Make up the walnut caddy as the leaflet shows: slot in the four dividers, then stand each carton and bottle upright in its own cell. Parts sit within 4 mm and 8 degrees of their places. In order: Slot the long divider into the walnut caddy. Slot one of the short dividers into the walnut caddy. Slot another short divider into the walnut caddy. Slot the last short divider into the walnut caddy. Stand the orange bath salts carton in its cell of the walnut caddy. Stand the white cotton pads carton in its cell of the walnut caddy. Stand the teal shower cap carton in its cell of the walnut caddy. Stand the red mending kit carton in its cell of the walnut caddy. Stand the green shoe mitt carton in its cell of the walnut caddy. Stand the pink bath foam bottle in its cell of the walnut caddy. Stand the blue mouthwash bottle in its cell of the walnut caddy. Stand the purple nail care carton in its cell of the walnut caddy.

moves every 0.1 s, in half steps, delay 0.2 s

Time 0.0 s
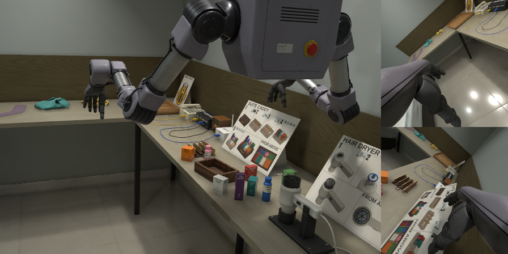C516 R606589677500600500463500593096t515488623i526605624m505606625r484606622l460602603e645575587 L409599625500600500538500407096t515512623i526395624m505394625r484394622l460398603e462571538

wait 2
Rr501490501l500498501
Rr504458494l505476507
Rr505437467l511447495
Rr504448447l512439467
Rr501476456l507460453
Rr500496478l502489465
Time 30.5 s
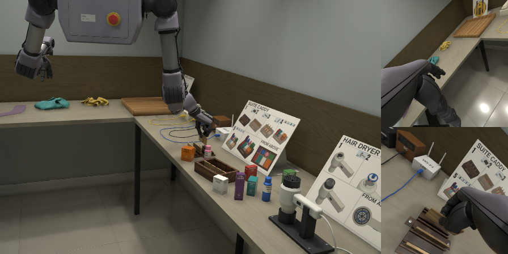C516 R522646715500600500593500537000t515540623i521553625m505553625r488541558l473539553e485574628 L306587754500600500503500400096t515512623i526395624m505394625r484394622l460398603e326559654

R504438473500514500500
R508424445501528497500r500501499l500501499
R513442409502548496500
R518472379502566496500
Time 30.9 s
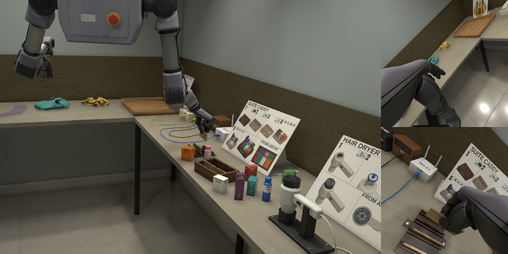C516 R523638712500600501594500533000t515540623i521553625m505553625r488542557l472539551e486574624 L306587754500600500503500400096t515512623i526395624m505394625r484394622l460398603e326559654

R521490361504576495500
R522496356503580493500
R523500353500580493500
R522504356500580493500
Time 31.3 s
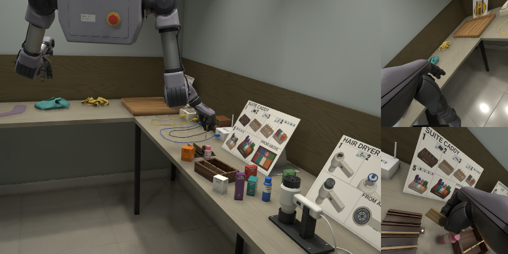C516 R527630689504600503599497489000t515540623i521553625m505553625r488543556l472540551e489573609 L306587754500600500503500400096t515512623i526395624m505394625r484394622l460398603e326559654

R521514366500576493500
R520526376498570494500
R516548407497552495500
R510564441496532498500
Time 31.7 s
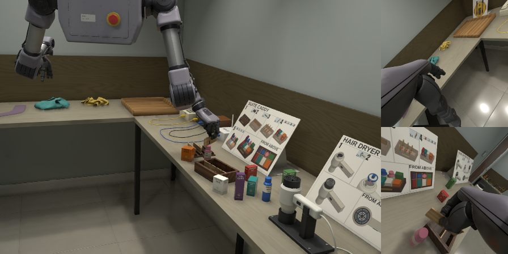C516 R531631658510599501577493436000t515540623i521553625m505553625r488543556l472540551e495568595 L306587754500600500503500400096t515512623i526395624m505394625r484394622l460398603e326559654

R502556473497516499500
R501538490
R502518499
R500506500
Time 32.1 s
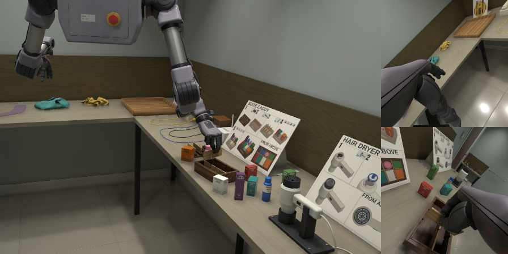C516 R534642644512599497557490418000t515540623i521553625m505553625r488543556l472540551e498567593 L306587754500600500503500400096t515512623i526395624m505394625r484394622l460398603e326559654

hold
hold
R500508500500498500500
R502514499
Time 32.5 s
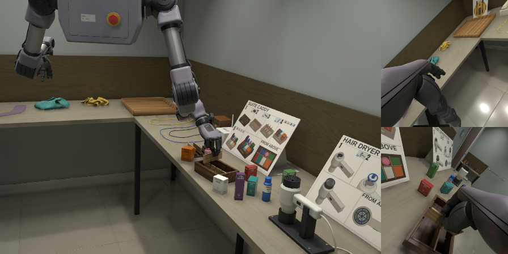C516 R534644644512599497556490418000t515540623i521553625m505553625r488543556l472540551e497567594 L306587754500600500503500400096t515512623i526395624m505394625r484394622l460398603e326559654

R500514500502498499500
R501510502
R500508500
R500508500
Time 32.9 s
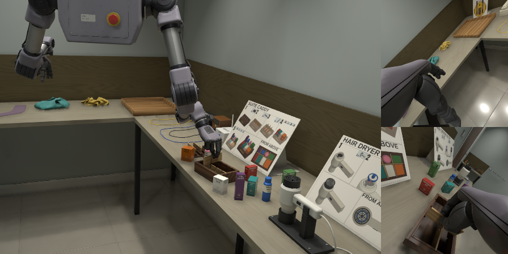C516 R534647644513599497557490419000t515540623i521553625m505553625r488543556l472540551e496568594 L306587754500600500503500400096t515512623i526395624m505394625r484394622l460398603e326559654

R499506498
hold
hold
Rt505530484i498480490
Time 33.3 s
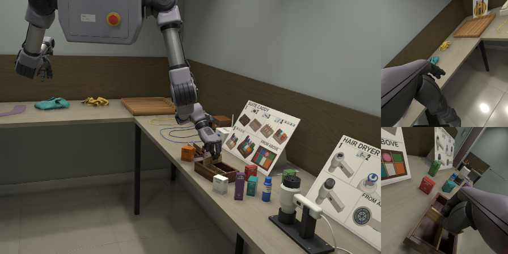C516 R534648644513599497557491419000t515540623i521553625m505553625r488543556l472540551e495568595 L306587754500600500503500400096t515512623i526395624m505394625r484394622l460398603e326559654

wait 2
R499500498498500501500
R500502500498500504500
R501506502495500508500
R503508501494500509500
R503506501495500508500
R501504502
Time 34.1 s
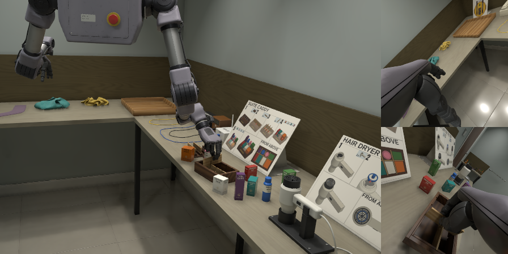C516 R534649644510599496558491419000t515540623i521553625m505553625r488543556l472540551e496568596 L306587754500600500503500400096t515512623i526395624m505394625r484394622l460398603e326559654

R500502500498500501500
hold
hold
R500514500
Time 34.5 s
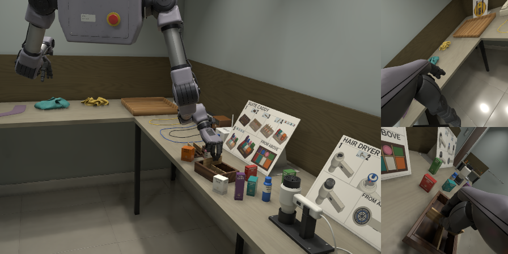C516 R534650644506600493558491419000t515540623i521553625m505553625r488543556l472540551e497568597 L306587754500600500503500400096t515512623i526395624m505394625r484394622l460398603e326559654

R498526501
R498528501501502502500
R500524500
R500520500498500501500
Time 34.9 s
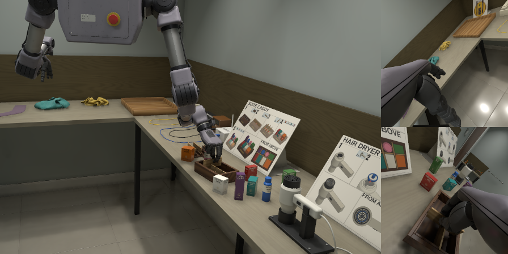C516 R534653644506600493558490419000t515540623i521553625m505553625r488543556l472540551e496569599 L306587754500600500503500400096t515512623i526395624m505394625r484394622l460398603e326559654

R500516500
R500512500
R500508500
hold
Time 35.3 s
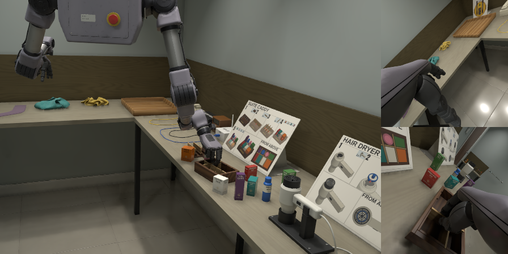C516 R534657644505600492558491419000t515540623i521553625m505553625r488543556l472540551e495570602 L306587754500600500503500400096t515512623i526395624m505394625r484394622l460398603e326559654

hold
Rt502516494i499489496m500492496
R500500500t499500500i500499500m500499500
Rt500499500i500501500m500501500
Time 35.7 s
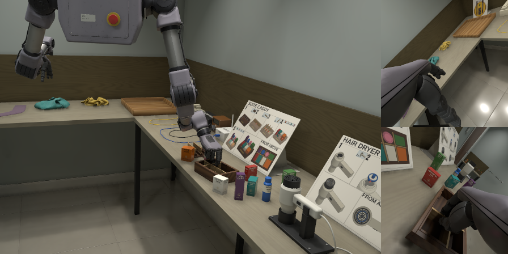C516 R534658644505600492558490419000t515540623i521553625m505553625r488543556l472540551e495570602 L306587754500600500503500400096t515512623i526395624m505394625r484394622l460398603e326559654

hold
Rt500500499i500501499m500501499
Ri500501500m500501500
Rt500498500i500503500m500503500
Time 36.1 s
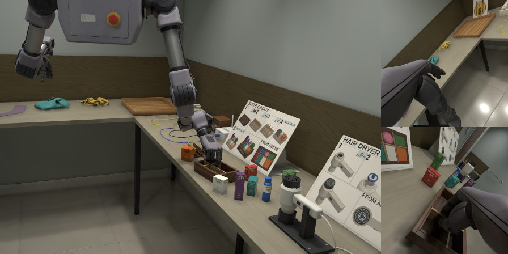C516 R534658644505600492558491419002t514538624i521555626m505554625r488543556l472540551e495570602 L306587754500600500503500400096t515512623i526395624m505394625r484394622l460398603e326559654

Rt500498500
hold
R500498500i500502500m500501500r500499504l500499503
Rt501500501m500501500r500498506l500499504
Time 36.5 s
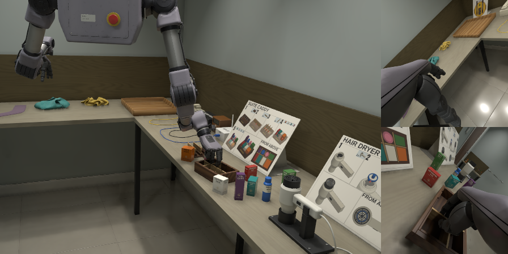C516 R534658644505600492558491419006t514536623i521558626m505557625r488543556l472540551e495570602 L306587754500600500503500400096t515512623i526395624m505394625r484394622l460398603e326559654

R500496500t501499501r500498508l500499504
R500488500l500499505
R500476500r500500504
R500454500r500500502l500499504
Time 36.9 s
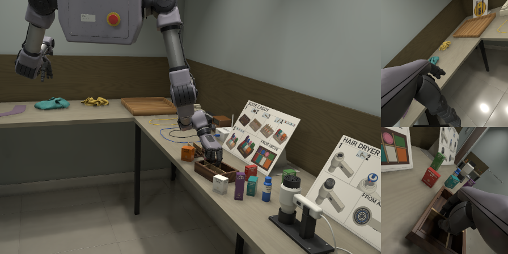C516 R534657644505600492558491419009t515535624i521559626m505558625r489540563l473539555e495570602 L306587754500600500503500400096t515512623i526395624m505394625r484394622l460398603e326559654

R500428500
R497412514501492502500
R490418537501480502500
R481436567501462502500
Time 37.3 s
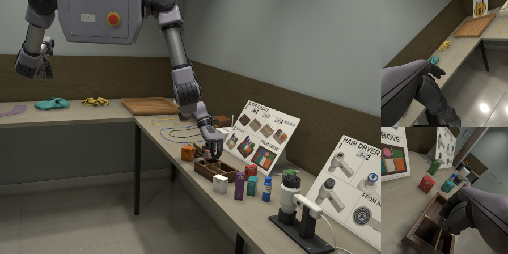C516 R534645644506600493558491419009t515535624i522559626m505558625r489540566l473538559e498568597 L306587754500600500503500400096t515512623i526395624m505394625r484394622l460398603e326559654

R471466596502446503500
R465486617502434503500
R463496628502428503500
R463502632502426503500
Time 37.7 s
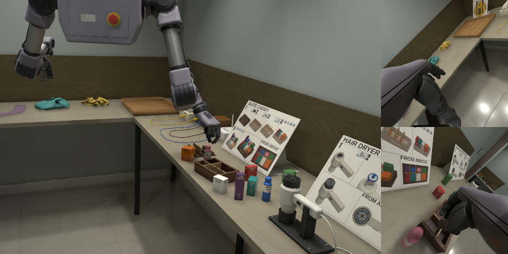C516 R530633661505600496581494442009t515535624i522559626m505558625r489540566l473538559e495569597 L306587754500600500503500400096t515512623i526395624m505394625r484394622l460398603e326559654

R462506633503424505500
R462520631503426505500
R466540626502428503500
R469558612502436503500
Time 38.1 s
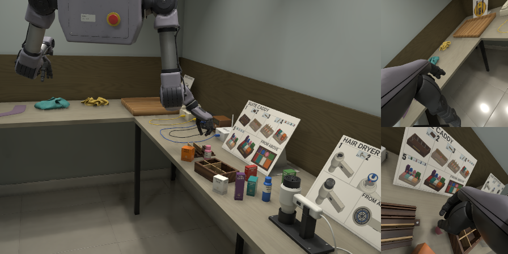C516 R521634689503600499600497492009t515535624i522559626m505558625r489540566l473538559e484574609 L306587754500600500503500400096t515512623i526395624m505394625r484394622l460398603e326559654

R475568587502450503500
R482564554502468503500
R490544525501484502500
R495526508
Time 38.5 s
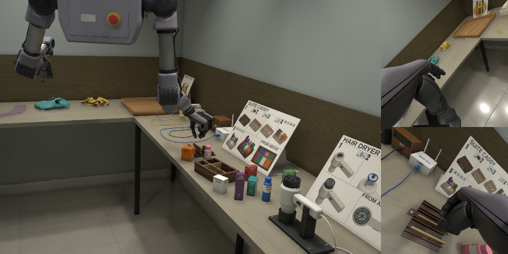C516 R516647710501600499594500533009t515535624i522559626m505558625r489540566l473538559e480575623 L306587754500600500503500400096t515512623i526395624m505394625r484394622l460398603e326559654

hold
R500504500
hold
hold
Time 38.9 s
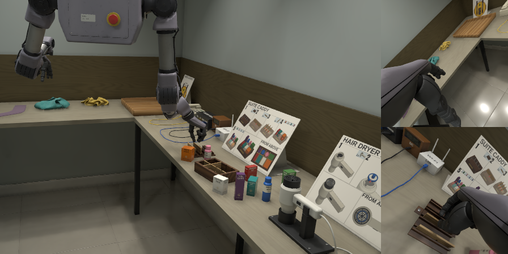C516 R515651712500600500593500537009t515535624i522559626m505558625r489540566l473538559e479575627 L306587754500600500503500400096t515512623i526395624m505394625r484394622l460398603e326559654

R502518499t500498500i500502499m500503500
R502536499i500502499
R500536500i500502500
R498526501
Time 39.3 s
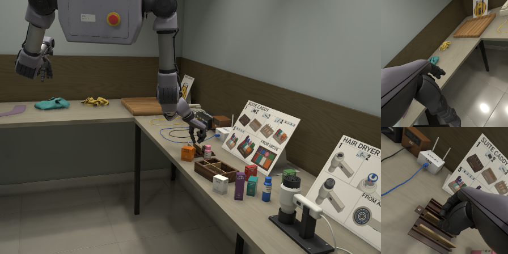C516 R515654712500600500593500537011t515534624i522560625m505560625r489540566l473538559e479575627 L306587754500600500503500400096t515512623i526395624m505394625r484394622l460398603e326559654

R500514500
hold
hold
hold
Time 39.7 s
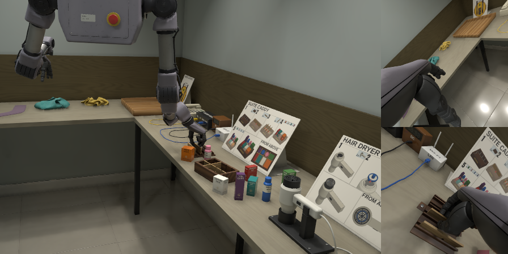C516 R515659712500600500593500537013t515533624i522561625m505561625r489540566l473538559e479575630 L306587754500600500503500400096t515512623i526395624m505394625r484394622l460398603e326559654

Rt500501500i500498500m500499500
Rt500505500i500495500m500496500
hold
Rt500504500i500495500m500496500
Rt500504500i500495500m500496500
Rt500504500i500495500m500496500
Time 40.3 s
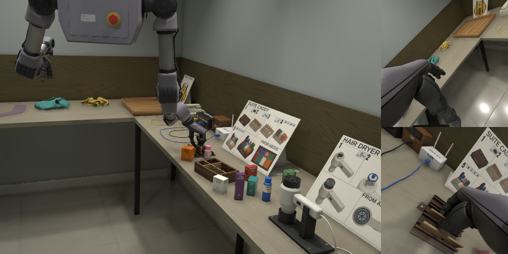C516 R515659712500600500593500537007t515536624i521558625m505558625r489540566l473538559e479575630 L306587754500600500503500400096t515512623i526395624m505394625r484394622l460398603e326559654

R500498500t500501500i500498500m500496500
R500492500i500498499m500500501
R500484500t502515495i499492497m500495497r500500499l500500499
R500470500t503528487i499486494m500489493r500500497l500500497
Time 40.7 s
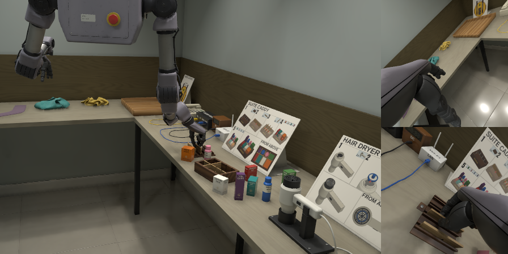C516 R515659712500600500593500537002t515538625i521554626m505555625r489540566l473538559e479575630 L306587754500600500503500400096t515512623i526395624m505394625r484394622l460398603e326559654

R499456498t505536481i498481491m500484490
R500452500i498480491r500500497
R500458500r500500497l500500498
R500474500i498480490l500500498
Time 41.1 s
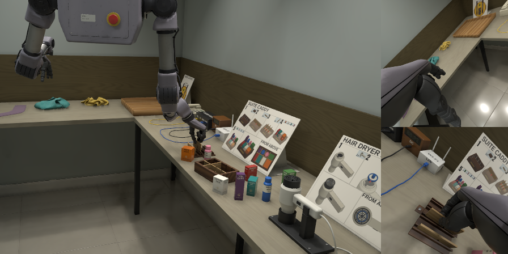C516 R515652712500600500593500537000t515541624i521554626m505554625r489540563l473538557e479575627 L306587754500600500503500400096t515512623i526395624m505394625r484394622l460398603e326559654

Rr500500497l500500498
Rr500501497l500500498
hold
R500496500r500501498l500501498
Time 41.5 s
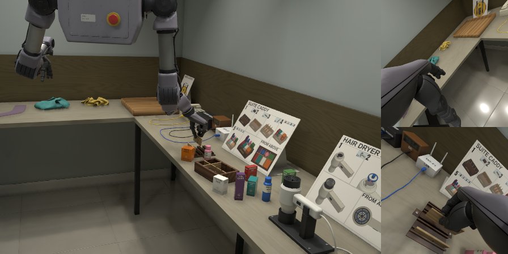C516 R515646712500600500593500537000t514541624i521553626m505554625r489540560l473538555e480575625 L306587754500600500503500400096t515512623i526395624m505394625r484394622l460398603e326559654

R500480500
R501462494500502500500r500501498l500501498
R509442473502514499500
R518432446502528499500
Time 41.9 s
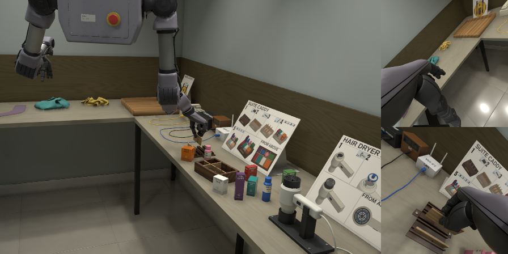C516 R515645712500600500593500537000t514541624i521553626m505554625r488541557l473539553e480575624 L306587754500600500503500400096t515512623i526395624m505394625r484394622l460398603e326559654

R529450408502546499500t506533482r500501500l500501499
R537478379503562498500
R544494363504570495500
R545500358504574495500
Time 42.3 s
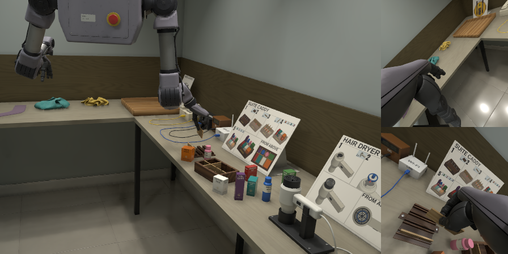C516 R519632700501600502598499518000t515541624i521553626m505554625r488542556l472539551e483575614 L306587754500600500503500400096t515512623i526395624m505394625r484394622l460398603e326559654

R546500357501574494500
R546502357498574494500
R546508357498574494500
R545516362498572494500
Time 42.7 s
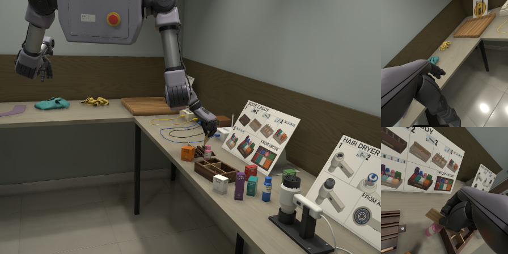C516 R528632671505600504594496465000t515541624i521554626m505554625r488543556l472540551e491570598 L306587754500600500503500400096t515512623i526395624m505394625r484394622l460398603e326559654

R538538384498560494500
R527556416498544497500
R514552451497526499500
R508536479499512498500
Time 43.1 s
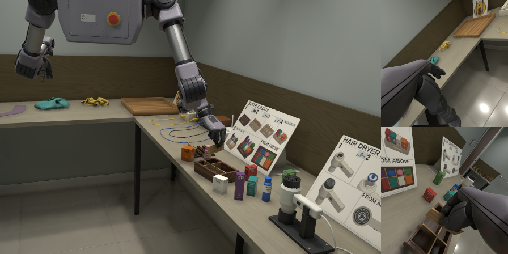C516 R538636642511599500565493425000t515541624i521554626m505554625r488543556l472540551e504562586 L307588754500600500503500400096t515512623i526395624m505394625r484394622l460398603e326559654

R501518494
hold
hold
R501508502497500499500
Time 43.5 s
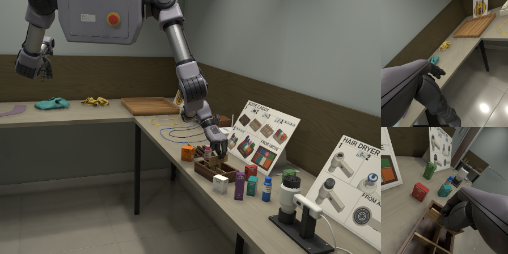C516 R540644636512599498555492417000t515541624i521554626m505554625r488543556l472540551e504562587 L306587754500600500503500400096t515512623i526395624m505394625r484394622l460398603e326559654

R501516502496498500500
R499514503
R500510500
R500510500
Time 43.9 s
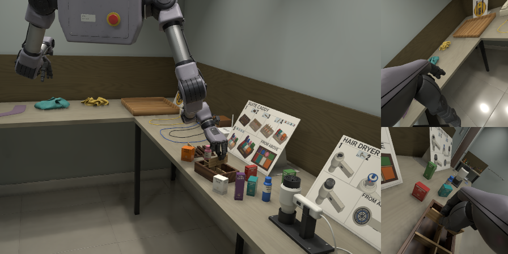C516 R540646636511599496556490417000t515541624i521554626m505554625r488543556l472540551e503563589 L306587754500600500503500400096t515512623i526395624m505394625r484394622l460398603e326559654

R500510500
hold
hold
hold
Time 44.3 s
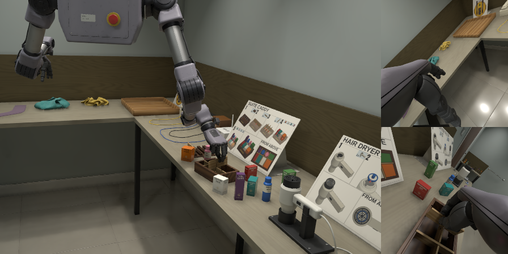C516 R540648636511599496556490418000t515541624i521554626m505554625r488543556l472540551e502564590 L306587754500600500503500400096t515512623i526395624m505394625r484394622l460398603e326559654

R498500497501500497500
R495500496
R498502497498502501500
R503506501497502507500
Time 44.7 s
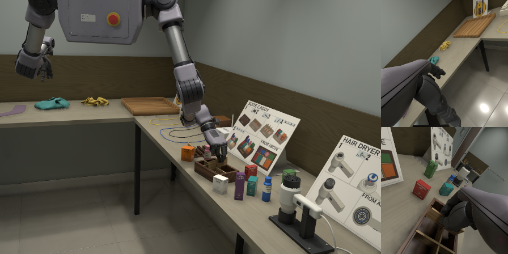C516 R539648635512599496556490418000t515541624i521554626m505554625r488543556l472540551e501564590 L306587754500600500503500400096t515512623i526395624m505394625r484394622l460398603e326559654

R503508501495500508500
R502506503494500509500
R501504502
hold
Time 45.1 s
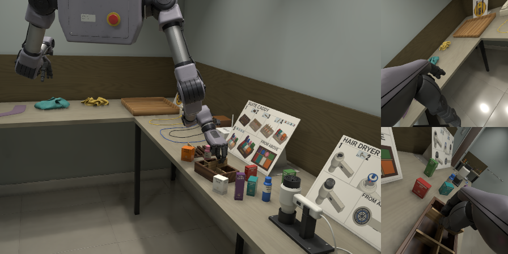C516 R540649636508599494556490418000t515541624i521554626m505554625r488543556l472540551e502564591 L306587754500600500503500400096t515512623i526395624m505394625r484394622l460398603e326559654

hold
hold
R500514500499498503500
R500526500
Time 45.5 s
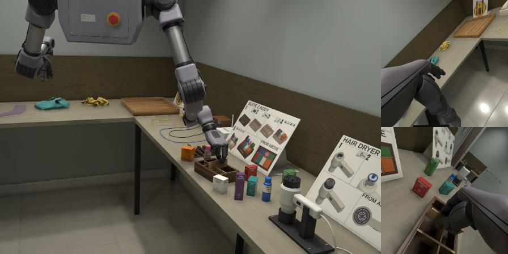C516 R540650636507599493556490418000t515541624i521554626m505554625r488543556l472540551e503565592 L306587754500600500503500400096t515512623i526395624m505394625r484394622l460398603e326559654

R498528501
R498524501498500501500
R500520500
R500516500
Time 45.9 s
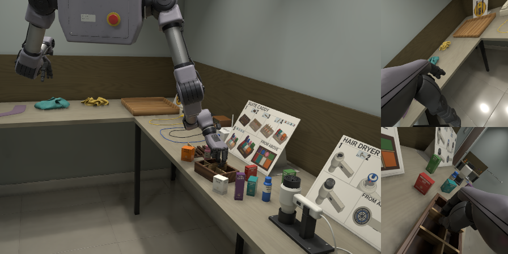C516 R540655636505600492557490418000t515541624i521554626m505554625r488543556l472540551e501566594 L306587754500600500503500400096t515512623i526395624m505394625r484394622l460398603e326559654

R500512500
R500508500
hold
hold
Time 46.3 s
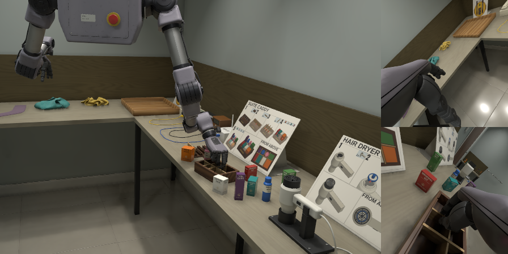C516 R540658636505599491557490418000t515541624i521554626m505554625r488543556l472540551e500567597 L306587754500600500503500400096t515512623i526395624m505394625r484394622l460398603e326559654

Rt503517493i499489496m500492496
Rt499500500i500499500m500499500
R500500500t500499500i500501500m500501500
hold
Rt500500499i500501499m500501499
Ri500501500m500501500
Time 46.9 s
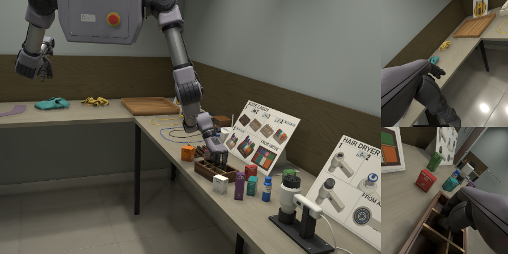C516 R540658636505600491557490418002t514538624i521555626m505555625r488543556l472540551e500567597 L306587754500600500503500400096t515512623i526395624m505394625r484394622l460398603e326559654

Rt500498500i500503500m500503500
Rt500497500i500503500m500503500
Rt500498500m500502500
Ri500502500r500498504l500499504
